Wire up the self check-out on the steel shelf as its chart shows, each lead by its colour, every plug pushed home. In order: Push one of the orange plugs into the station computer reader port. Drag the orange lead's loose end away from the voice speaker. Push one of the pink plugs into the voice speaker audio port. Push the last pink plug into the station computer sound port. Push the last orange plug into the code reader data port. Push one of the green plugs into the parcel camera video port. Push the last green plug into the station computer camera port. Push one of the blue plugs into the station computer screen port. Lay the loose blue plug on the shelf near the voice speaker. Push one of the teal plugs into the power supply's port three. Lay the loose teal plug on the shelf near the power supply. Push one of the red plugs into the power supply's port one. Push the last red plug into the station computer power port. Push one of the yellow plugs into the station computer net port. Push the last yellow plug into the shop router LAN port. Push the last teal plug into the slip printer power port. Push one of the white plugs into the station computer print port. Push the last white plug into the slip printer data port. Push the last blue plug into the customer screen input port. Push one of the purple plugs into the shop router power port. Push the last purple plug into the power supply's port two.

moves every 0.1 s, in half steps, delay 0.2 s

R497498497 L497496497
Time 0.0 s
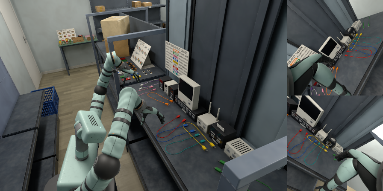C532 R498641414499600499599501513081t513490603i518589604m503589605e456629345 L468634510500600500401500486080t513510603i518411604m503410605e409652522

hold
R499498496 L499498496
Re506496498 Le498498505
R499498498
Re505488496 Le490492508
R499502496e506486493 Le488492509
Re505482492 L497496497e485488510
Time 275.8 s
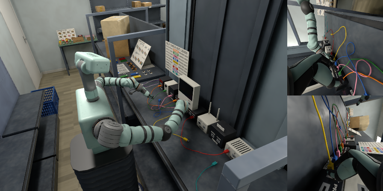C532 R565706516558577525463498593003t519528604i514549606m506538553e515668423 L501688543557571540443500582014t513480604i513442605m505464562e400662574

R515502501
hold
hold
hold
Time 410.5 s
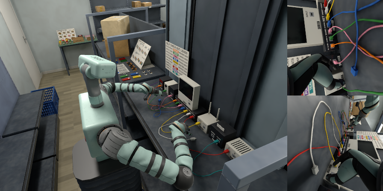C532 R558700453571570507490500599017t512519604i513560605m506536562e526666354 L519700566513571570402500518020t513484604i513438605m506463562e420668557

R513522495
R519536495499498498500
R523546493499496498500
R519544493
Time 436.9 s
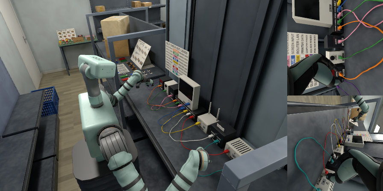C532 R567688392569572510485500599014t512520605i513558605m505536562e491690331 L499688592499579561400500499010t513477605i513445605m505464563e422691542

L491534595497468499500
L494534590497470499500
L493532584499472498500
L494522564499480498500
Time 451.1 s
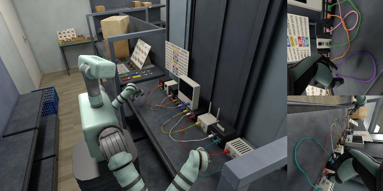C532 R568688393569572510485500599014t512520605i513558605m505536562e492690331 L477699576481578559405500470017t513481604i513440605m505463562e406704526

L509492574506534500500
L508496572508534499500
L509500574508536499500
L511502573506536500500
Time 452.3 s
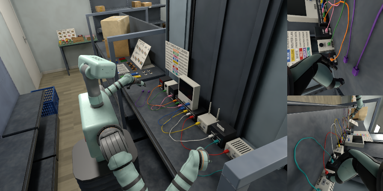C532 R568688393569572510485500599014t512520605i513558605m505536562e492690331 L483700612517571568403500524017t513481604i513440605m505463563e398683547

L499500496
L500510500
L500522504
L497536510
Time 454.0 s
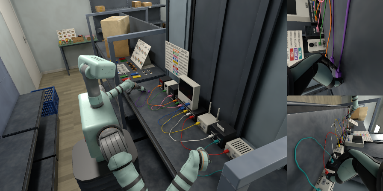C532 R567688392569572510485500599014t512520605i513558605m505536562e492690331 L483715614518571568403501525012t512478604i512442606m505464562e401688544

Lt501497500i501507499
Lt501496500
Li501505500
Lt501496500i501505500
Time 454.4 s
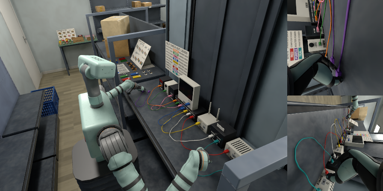C532 R567688392569572510485500599014t512520605i513558605m505536562e492690331 L483715614518571568403501525007t512475604i513447605m505464562e401688544

L498502501t501498499i501503499
Lt501492498i501509497m500500498
Lt502486495i503515494m500500497
L498500501t502485495i503517494
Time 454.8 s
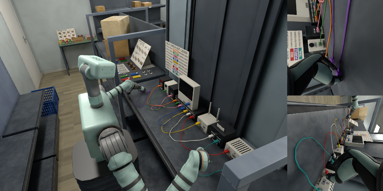C532 R567688392569572510485500599014t512520605i513558605m505536562e492690331 L483715614518571568403501525004t512473604i513448605m506463562e401688544

L497494499501500502500t502485495m500500497
L496486495m500500497
L496472491500502500500t501488496i502514495
L497458486500504500500t501493498i501509497m500500497e491492504
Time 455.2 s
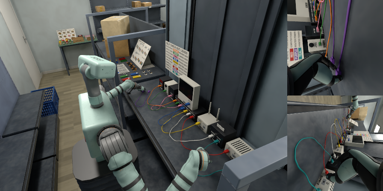C532 R568688393569572510485500599014t512520605i513558605m505536562e492690331 L482714614518571568403500525003t512472604i513449605m506463559e400688544

L497444482502506499500t501494499i501507498
L498434477502508499500m500500497
L498424473504508499500t501492498i501508498
L499416468506510498500t501490497i502509497m500500498
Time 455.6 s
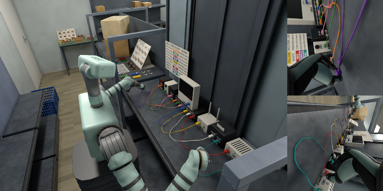C532 R568688393569572510485500599014t512520605i513558605m505536562e492690331 L482703610521570568404500529004t512473605i513449605m506463556e397684545

L498410467506512498500t501488496i502511496m500499498
L501404468507514497500t501487496i502513496e486464518
L503402469507516497500t501486495i502514495e492464518
L505404473509516495500t502484494i503516494
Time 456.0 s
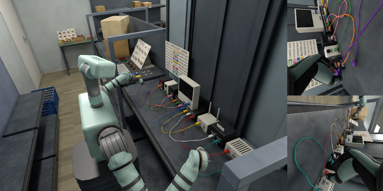C532 R567688393569572510485500599014t512520605i513558605m505536562e492690331 L483681603529566570408500539004t512472604i513449605m506462553e392677549

L505404474511516494500i503516494
L504402477511516494500t502485495
L506402476511518494500
L509404477509518495500
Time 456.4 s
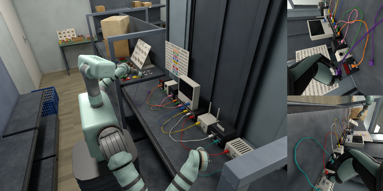C532 R567688393569572510485500599014t512520605i513558605m505536562e491690331 L484661598540559570413500550003t512472604i515449606m506462553e391668553

L507404480508518493500t502488496i500514495e513460518
L508404482508520493500t502489497i500512496e520460518
L510402486509522495500t502494498i500507497
L508402486507522495500
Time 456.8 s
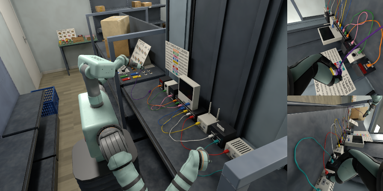C532 R567688393569572510485500599014t512520605i513558605m505536562e492690331 L487642594551553568420500560004t512472604i513449605m506462553e393658557

L507402485506522493500t501492497i501509497
L507402485506522493500t501493498i501507498
L506400487504522494500t500491498i501508498
L506398489504522494500t501490497i502510497
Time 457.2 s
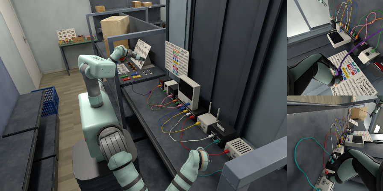C532 R567688393569572510485500599014t512520605i513558605m505536562e491690331 L489621591564548560431499573004t513473604i513449605m506462553e398645561

L507400491504522494500t501488496i502512496
L508402493504522494500t501487496i502514495
L509404495503522492500t501486495i502515494
L507408495503522492500t501485495i503516494
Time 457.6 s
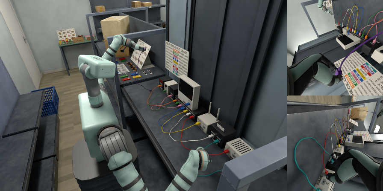C532 R567688393569572510485501599014t512520605i513558605m505536562e491690331 L491600589575544549445500584004t513472604i513449605m506462553e404628562

L507416495503518492500
L508424493504516494500
L505436490502512495500
L502450489502510495500
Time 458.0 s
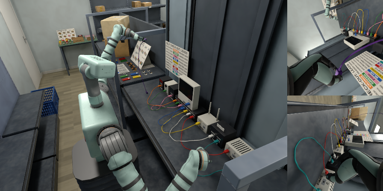C532 R568688393569572510485501599014t512520605i513558605m505536562e492690331 L494581588584540537460500591004t513472604i514449605m506462553e417617561

L500464489503506497500
L499474492501504497500t501487496i501513495
L499484496t501492498i501508498
L497492499t501494498i501507498
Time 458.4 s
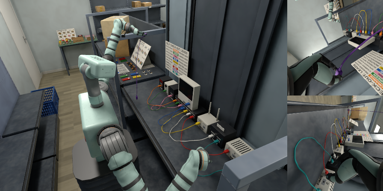C532 R567688393569572510485500599014t512520605i513558605m505536562e491690331 L494575587586538534464500593004t513472604i514449605m506462553e424612560

Li501507498
hold
hold
hold
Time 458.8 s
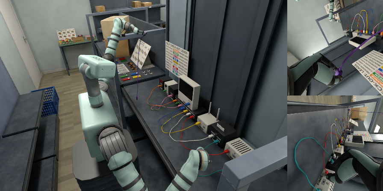C532 R567688393569572510485500599014t512520605i513558605m505536562e491690331 L495574587586538533464500593005t513473604i513449605m506462553e424611559

L496496495
hold
hold
hold
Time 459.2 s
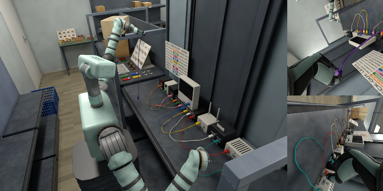C532 R567688393569572510485500599014t512520605i513558605m505536562e491690331 L494574587586537534464500593005t513473604i513449605m506462553e424611559

hold
hold
hold
hold
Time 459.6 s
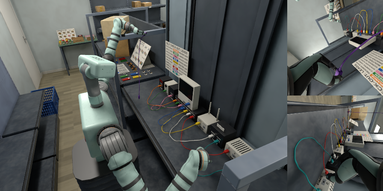C532 R567688393569572510485500599014t512520605i513558605m505536562e491690331 L494574587586537534464500593005t513473604i513449605m506462553e424611559

hold
hold
hold
hold
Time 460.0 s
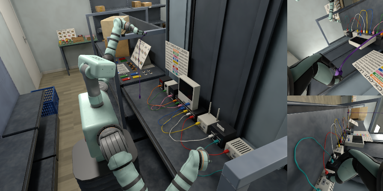C532 R567688393569572510485500599014t512520605i513558605m505536562e491690331 L494574587586537534464500593005t513473604i513449605m506462553e424611559

hold
hold
hold
Lt499493499m500500501
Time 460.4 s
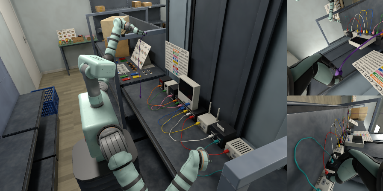C532 R567688393569572510485500599014t512520605i513558605m505536562e491690331 L494574587586537534464500593005t513473604i513449605m506462553e424611559

hold
hold
hold
hold
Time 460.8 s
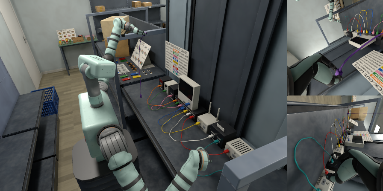C532 R567688393569572510485500599014t512520605i513558605m505536562e491690331 L494574587586537534464500593005t512473605i513449605m506462553e424611559

hold
hold
hold
Lt501493498
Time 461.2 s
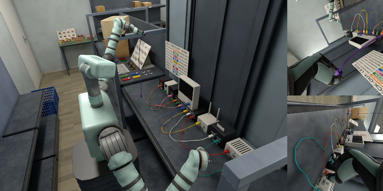C532 R567688393569572510485500599014t512520605i513558605m505536562e491690331 L494574587586537534464500593005t512473605i513449605m506462554e424611559

hold
hold
hold
hold
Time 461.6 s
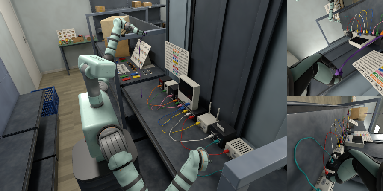C532 R567688393569572510485500599014t512520605i513558605m505536562e491690331 L494574587586537534464500593005t512473605i513449605m506462554e424611559

hold
hold
hold
hold
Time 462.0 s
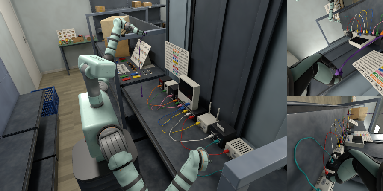C532 R567688393569572510485500599014t512520605i513558605m505536562e491690331 L494574587586537534464500593005t512473605i513449605m506462554e424611559

hold
hold
hold
hold
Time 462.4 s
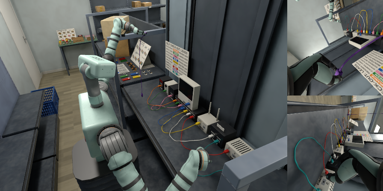C532 R567688393569572510485500599014t512520605i513558605m505536562e491690331 L494574587586537534464500593005t512473605i513449605m506462554e424611559

hold
Lt502493498i501507498
hold
hold
